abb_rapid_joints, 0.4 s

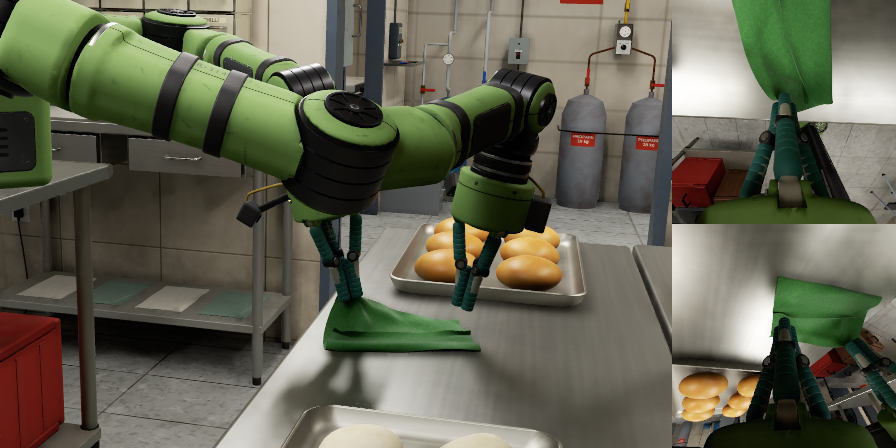R joints 64 38 -53 66 -107 104 -86, 542 -286 50, -14 12 -98, -95 -29 10, 2. L joints 86 -13 -99 74 77 -70 77, 440 -197 51, 19 -18 -96, -25 -96 13, 4. Torso joints 780. Camera -106 -1023 353, 52 82 -22, 85 -53 3
T_ROB_R: MoveAbsJ [64.0,38.2,-52.9,66.1,-107.2,104.1,-85.6], vmax, fine, tool0;
T_ROB_R: g_MoveTo 1.9;
T_ROB_L: MoveAbsJ [86.4,-13.1,-99.2,74.3,77.5,-70.2,76.7], vmax, fine, tool0;
T_ROB_L: g_MoveTo 4.2;
Set_torso [780.3];

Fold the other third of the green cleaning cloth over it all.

T_ROB_R: MoveAbsJ [65.7,34.1,-53.8,61.3,-108.2,103.2,-86.1], vmax, fine, tool0;
T_ROB_R: g_MoveTo 26.1;
T_ROB_L: MoveAbsJ [85.5,-13.6,-98.3,68.4,81.6,-72.8,70.2], vmax, fine, tool0;
T_ROB_L: g_MoveTo 0.8;
